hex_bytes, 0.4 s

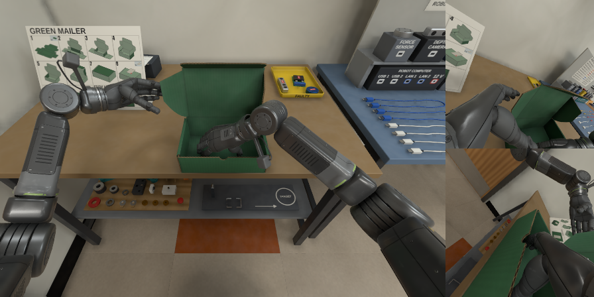R -7 466 414, -6 94 35, -100 -4 -7, 96, tips 14 -13 121, 21 101 126, 4 106 125, -12 107 122, -28 104 102. L -174 304 483, 94 35 -1, -1 0 -100, 96, tips 15 12 123, 21 -104 125, 4 -106 125, -13 -107 121, -28 -103 103. Base. Head 0 37. Camera 1262, 0 73 69, 100 0 0

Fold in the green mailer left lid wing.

8037FD7FC80080080018A8008008007F48057FB800800800800800800800800800829A7185581F80B8020008008008008008008008008008008008008008008008007FE800803800800
